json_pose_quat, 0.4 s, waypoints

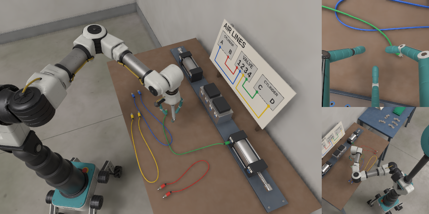R 263 -642 66, 2 0 -100, 97 24 2, 49, tips 0 -31 200, 26 16 199, -27 15 200. Base. Camera -313 -689 968, 56 10 -82, 11 -99 -4
{"arm": {"position": [0.263, -0.642, 0.066], "rotation": [0.008, 0.617, 0.787, 0.004], "gripper": 0.049, "thumb": [0.000, -0.031, 0.200], "index": [0.026, 0.016, 0.199], "middle": [-0.027, 0.015, 0.200]}, "base": [0.000, 0.000, 0.000]}

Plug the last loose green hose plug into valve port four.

{"arm": {"position": [0.282, -0.606, 0.049], "rotation": [-0.001, 0.553, 0.833, -0.001], "index": [0.027, 0.015, 0.199], "middle": [-0.026, 0.015, 0.200]}}
